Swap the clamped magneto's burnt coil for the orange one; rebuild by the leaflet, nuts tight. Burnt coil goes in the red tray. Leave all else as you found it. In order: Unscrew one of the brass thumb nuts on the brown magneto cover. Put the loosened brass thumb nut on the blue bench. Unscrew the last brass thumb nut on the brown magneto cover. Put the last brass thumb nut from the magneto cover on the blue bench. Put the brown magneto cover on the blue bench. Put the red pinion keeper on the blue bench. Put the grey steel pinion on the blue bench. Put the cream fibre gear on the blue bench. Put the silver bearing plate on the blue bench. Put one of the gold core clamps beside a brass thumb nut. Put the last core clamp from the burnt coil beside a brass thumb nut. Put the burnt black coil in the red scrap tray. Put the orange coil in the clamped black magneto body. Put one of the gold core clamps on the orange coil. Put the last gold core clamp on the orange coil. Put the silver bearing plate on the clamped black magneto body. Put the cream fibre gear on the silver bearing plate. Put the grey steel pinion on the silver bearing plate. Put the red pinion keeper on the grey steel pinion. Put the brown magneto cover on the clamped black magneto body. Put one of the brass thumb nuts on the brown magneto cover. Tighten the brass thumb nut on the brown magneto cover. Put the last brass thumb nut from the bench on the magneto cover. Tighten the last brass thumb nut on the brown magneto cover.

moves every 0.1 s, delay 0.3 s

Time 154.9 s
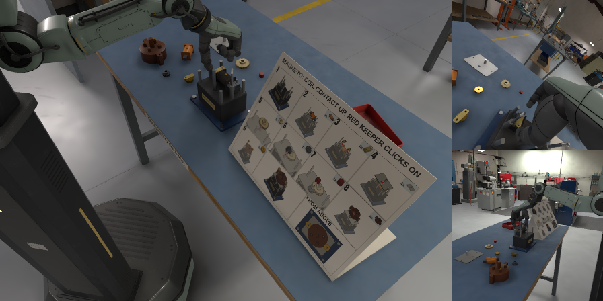C551 R495651455500600500582500557031t519521649i519592650m508552589r486548579e392601407

hold
hold
hold
hold
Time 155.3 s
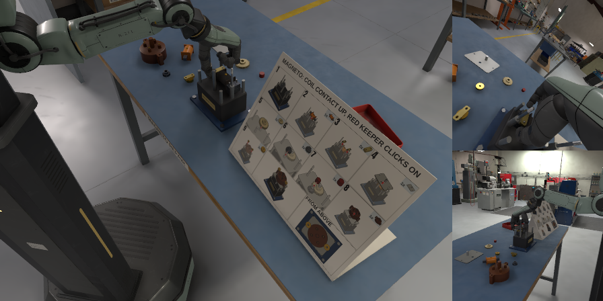C551 R495655455500600500582500557031t519521649i519592650m508552589r486548579e391601407

hold
Rt500503500i500497500
Rt500505500i500496500
Ri500496500
Rt500504500i500496500
Rt500504500i500496500
Ri500496500
Rt500504500i500496500
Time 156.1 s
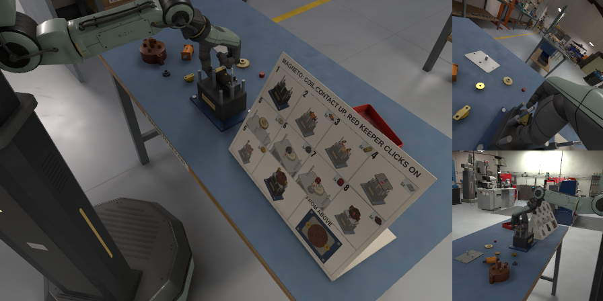C551 R495655455500600500582500557026t520525649i519589650m508552589r486548579e391601407

Rt500499500i501496500
Ri501496500
Ri500496500
hold
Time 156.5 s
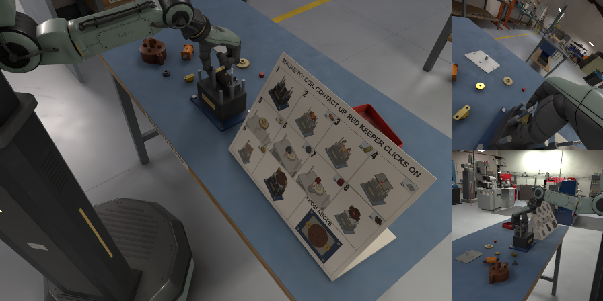C551 R495655455500600500582500557021t520528649i520584650m508552589r486548579e391601407

Ri500496500
Rt500504500i500498500
Rt501511498i501491498m500500498r500501498
Rt501518496i502485495m500500496r500500496
Rt502519495i503482494
Rt501519496i503481495m500500496r500500497
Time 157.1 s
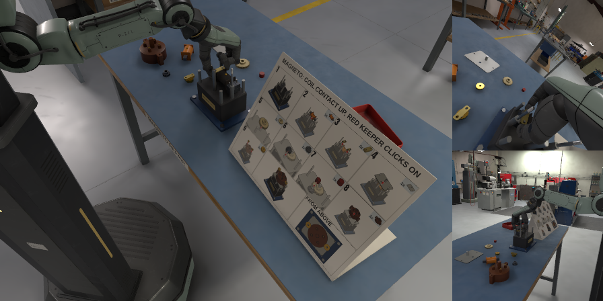C551 R495655455500600500582500557019t519528649i520580650m508552589r486548579e391601407

Ri503482495m500500496r500500497
Rm500500496r500500497
Rt502519495m500500496r500501497
Rm500500496r500501497
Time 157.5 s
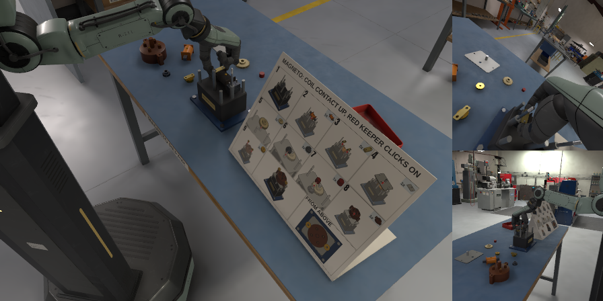C551 R495655455500600500582500557017t519530649i521579650m508552584r486548575e391601407

hold
Rm500501497r500501497
hold
hold
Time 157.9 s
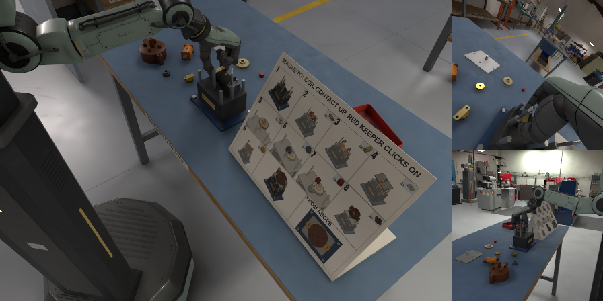C551 R495655455500600500582500557016t519530649i521579650m508552579r486549571e391601407

Rm500501499r500502499
R500498500
R500495500
R500489500
R500483500
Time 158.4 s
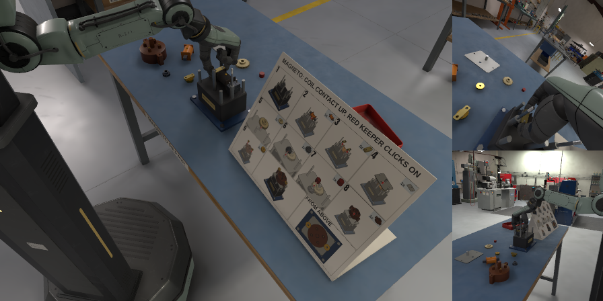C551 R495655455500600500582500557017t519530649i521579650m508553576r486551568e391601407

R500481500
R500483501
R500488501
R500494500
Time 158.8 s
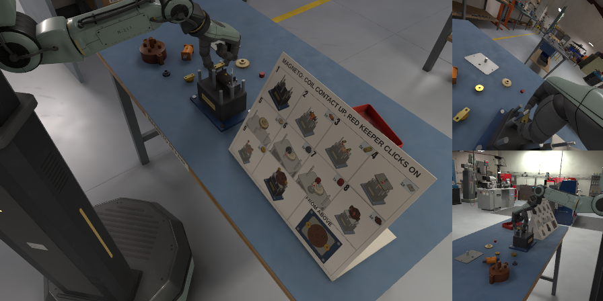C551 R495651455500600500582500557017t519530649i521579650m508554576r486552568e391601407

hold
hold
R500487500
R500472500
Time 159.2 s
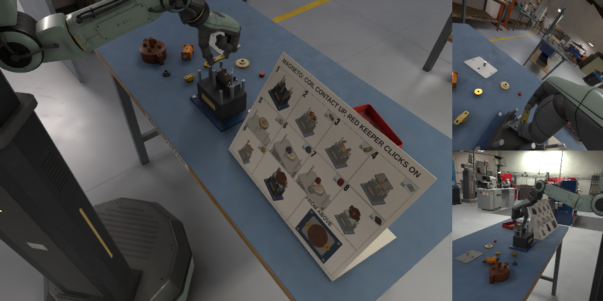C551 R495645456500600500582500557017t519530649i521579650m508554576r486552568e392601407

R500460501
R499456506
R494468522
R490485539
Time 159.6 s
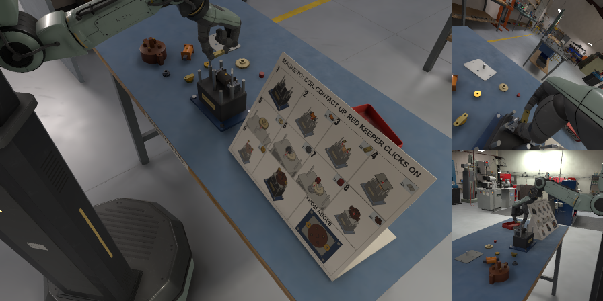C551 R495641455500600500582500557017t519530649i521579650m508554576r486552568e393601407

R487499547
R486507549
R487517545
R489527539
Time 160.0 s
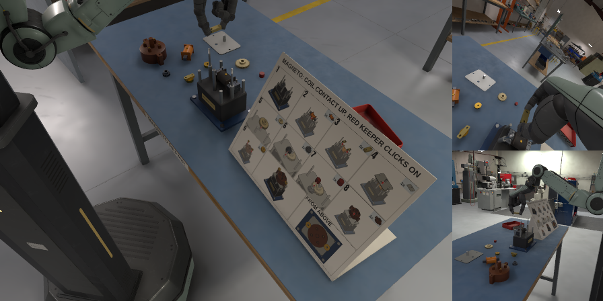C551 R493626462500600500583500556017t519530649i521579650m508554576r486552568e398600410

R491536533
R492542526t503519495
R494547519501499499500
R496549514
